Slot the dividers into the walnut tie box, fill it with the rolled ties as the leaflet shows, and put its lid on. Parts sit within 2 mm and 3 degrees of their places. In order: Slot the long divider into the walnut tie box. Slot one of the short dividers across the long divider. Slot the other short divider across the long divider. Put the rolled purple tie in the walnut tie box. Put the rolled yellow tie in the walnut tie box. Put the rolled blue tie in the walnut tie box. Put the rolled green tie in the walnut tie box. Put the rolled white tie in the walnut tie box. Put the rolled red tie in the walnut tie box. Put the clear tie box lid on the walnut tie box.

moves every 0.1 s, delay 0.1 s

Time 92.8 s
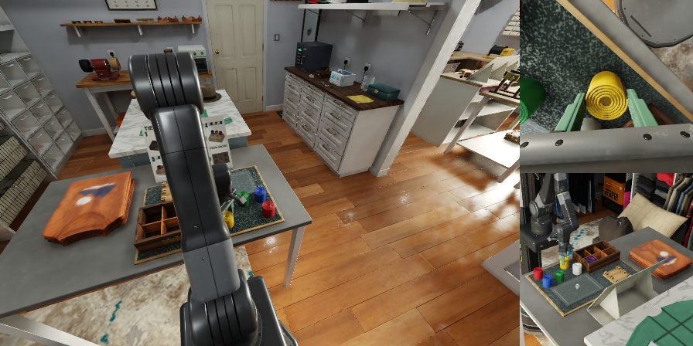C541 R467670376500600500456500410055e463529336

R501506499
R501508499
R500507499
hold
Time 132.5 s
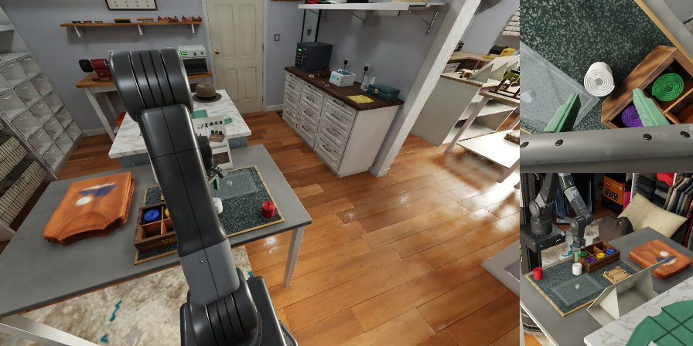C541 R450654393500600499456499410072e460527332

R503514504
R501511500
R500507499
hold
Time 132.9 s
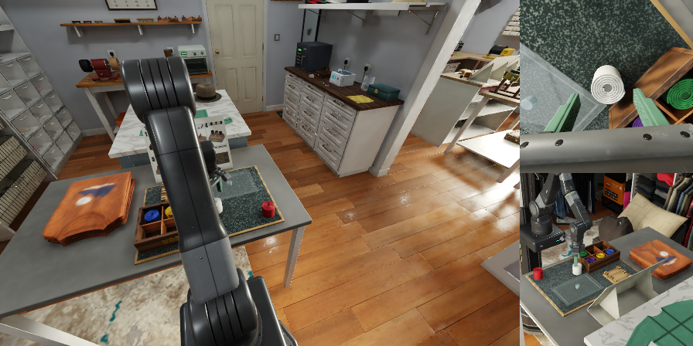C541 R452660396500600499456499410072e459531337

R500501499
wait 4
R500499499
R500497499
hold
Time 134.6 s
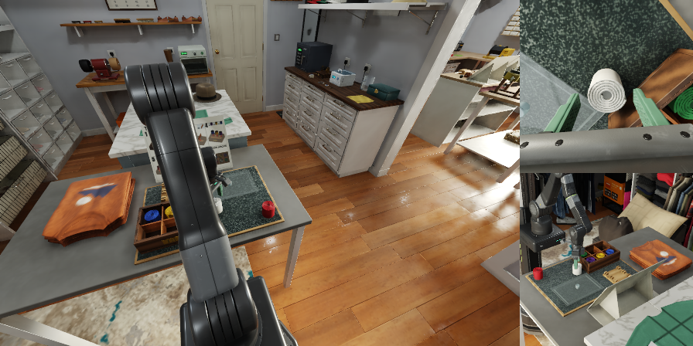C541 R452666395500600500456500410072e457534341

R500510499
hold
hold
hold
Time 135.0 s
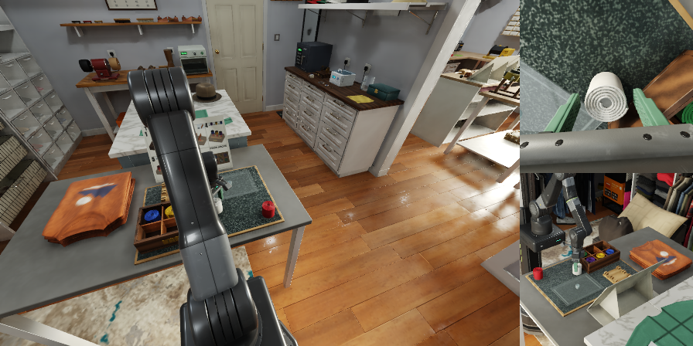C541 R452671395500600500456500410072e456536344

R501501500500500500460
R501501500500500500460
R500501499500500500460
R500500499500500500460
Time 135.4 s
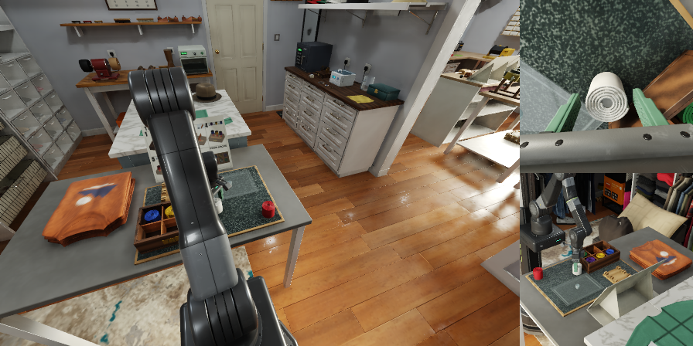C541 R452671395500600500456500410060e456536344

R500500499500500500460
R500501499500500500490
R500501499500500500490
R500500499501500500490
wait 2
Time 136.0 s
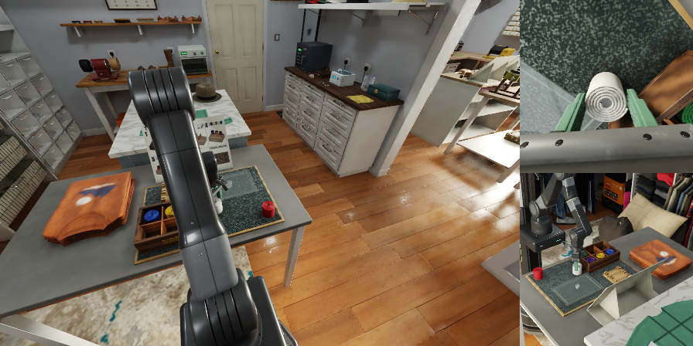C541 R452671395500600500456500410055e456536344

R501501500
hold
hold
hold
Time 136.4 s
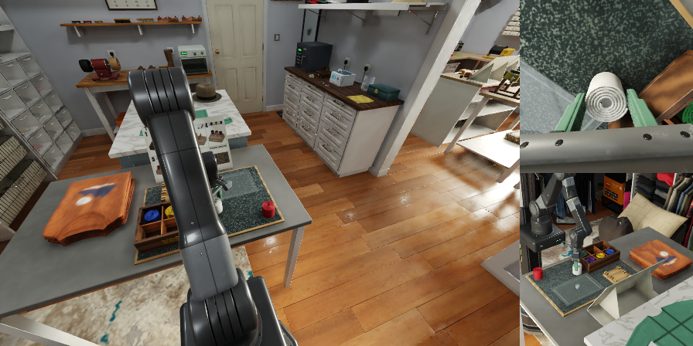C541 R452671395500600500456500410055e456536344

R500499499
R500496499
R501492499
R501487499
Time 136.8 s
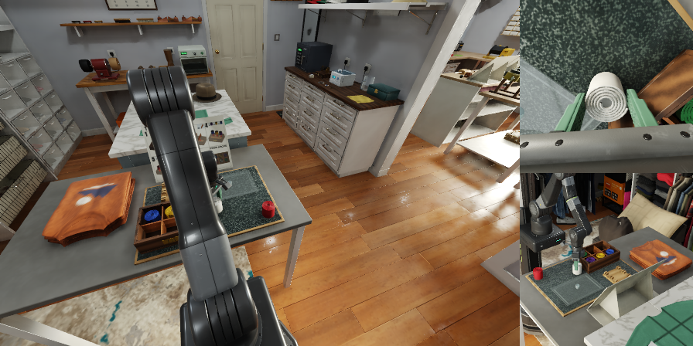C541 R452670395500600500456500410055e456536343

R500483500
R500480500
R500476500
R499472499
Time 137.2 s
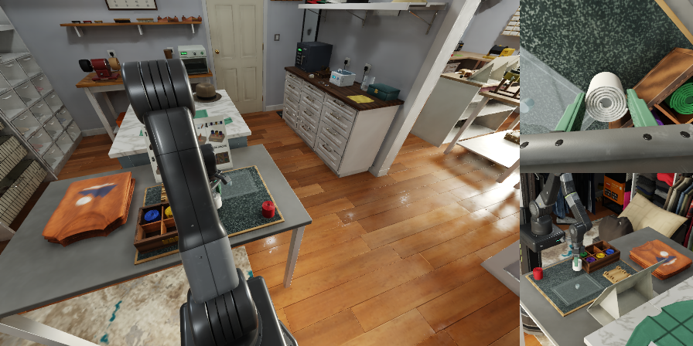C541 R452661395500600501456501410055e458532339

R495470495
R489471490
R482480483499500500500
R476490477
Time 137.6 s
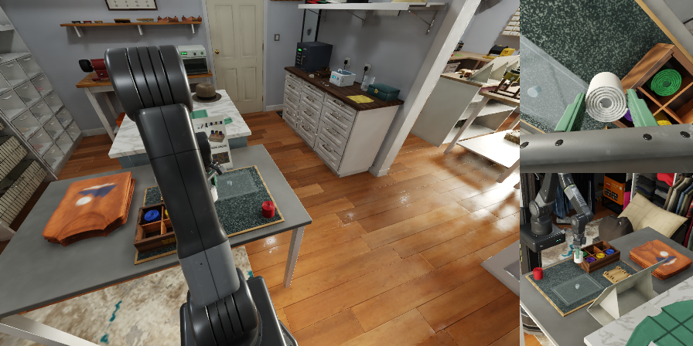C541 R448649393500600501456501410055e460526329

R473497475
R473500474
R473501474
R472501475
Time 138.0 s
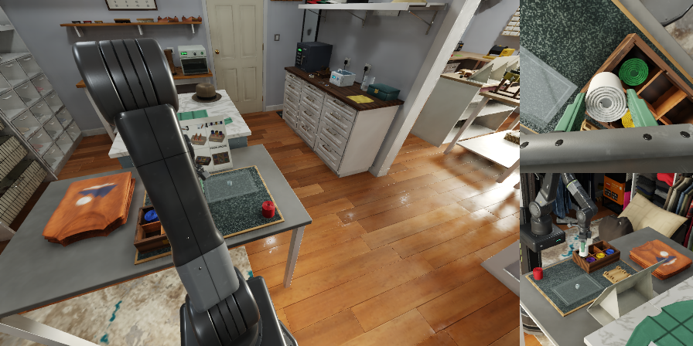C541 R436647382501600500456500410055e457523322

R472500475
R472500474
R473503474
R475506476
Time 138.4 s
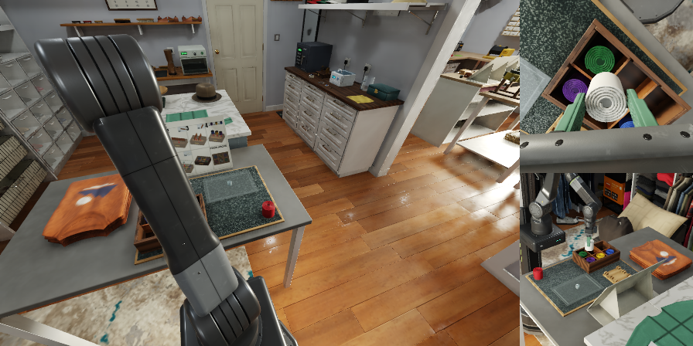C541 R425646372501600500456500410055e453522315

R481516481
R487524486
R493527493
R499526498
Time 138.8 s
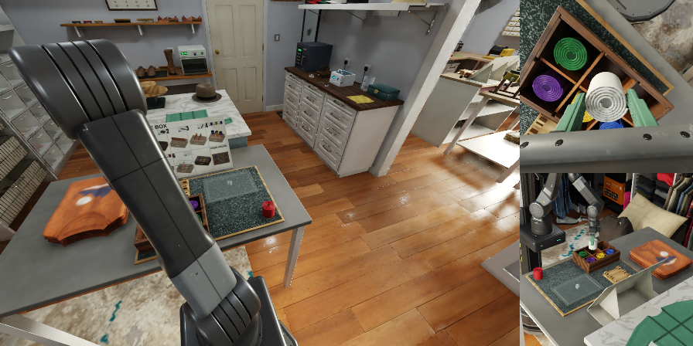C540 R416651364501600500456500410055e448523313

R502522499
R502518499
R501514500
R500511500
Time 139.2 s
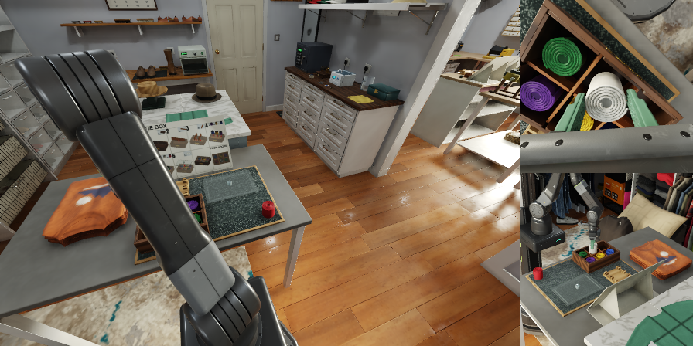C540 R416659363500600500456500410055e443526317

hold
hold
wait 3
R501506500
R502508500
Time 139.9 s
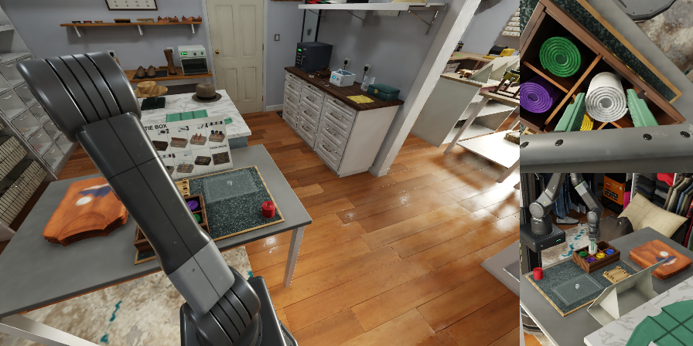C540 R416660363500600500456500410055e442527318

hold
hold
hold
R500505499
R500507500
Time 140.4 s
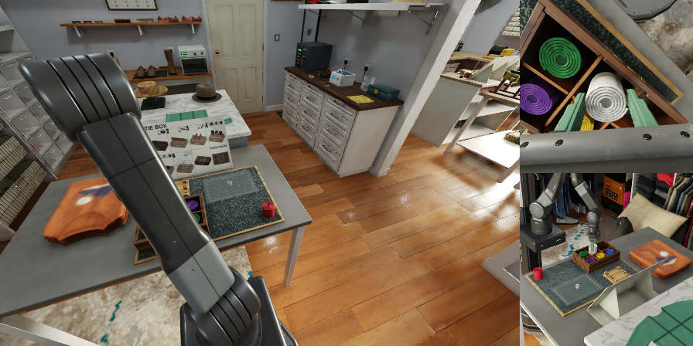C540 R416661363500600500456500410055e442527318

R501510500
R501513500500500501500
R500513499
R501513499
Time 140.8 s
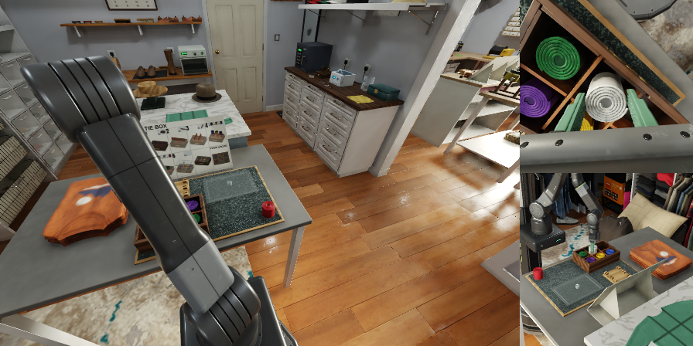C540 R416663364500600500456500410055e440528320

R501514499501500500500
R501513499
R501510499
R501508500
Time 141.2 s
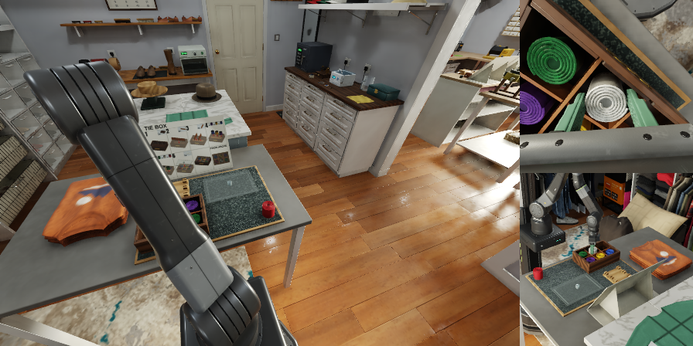C541 R416668363500600500456500410055e438530322

hold
R500505499
hold
hold
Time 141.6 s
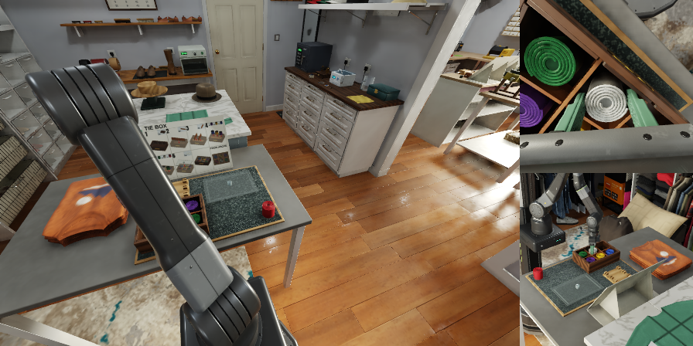C540 R416669364499600501456500410055e437531322

hold
R502504500
hold
hold
